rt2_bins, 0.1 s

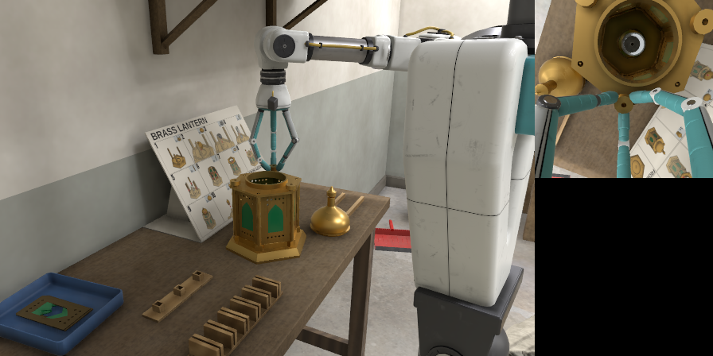R 544 -316 178, 0 0 -100, 99 12 0, 17, tips 0 -14 198, 12 8 199, -14 8 199. Base. Camera -82 499 511, 59 -74 -33, -79 -62 -1

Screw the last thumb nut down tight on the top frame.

0 128 128 128 128 128 83 251 128 128 128 128 128 128 128 128 128 128 128 128
